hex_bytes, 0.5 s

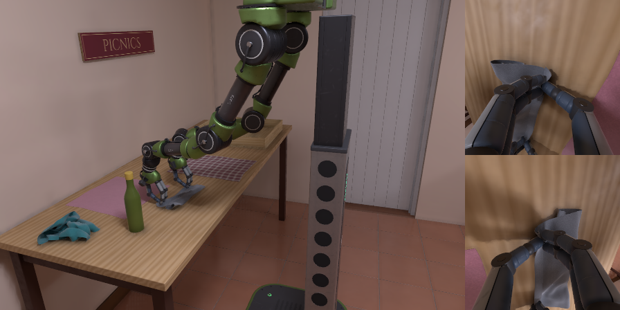R -248 703 1541, 30 95 -11, 89 -32 -33, 0, tips 0 -8 144, 12 7 146, -12 6 146. L -342 703 1381, 30 95 -12, -89 32 33, 0, tips 0 8 144, 12 -6 146, -12 -6 146. Base. Camera 726, -1 34 94, 100 3 0

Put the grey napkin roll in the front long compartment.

8057927EE91C80B7F6E3A8007EF80580080F8078008097FB80B86D7FD6E980B7FDE3280081B7FE8007F97F88007DF7F6800800800
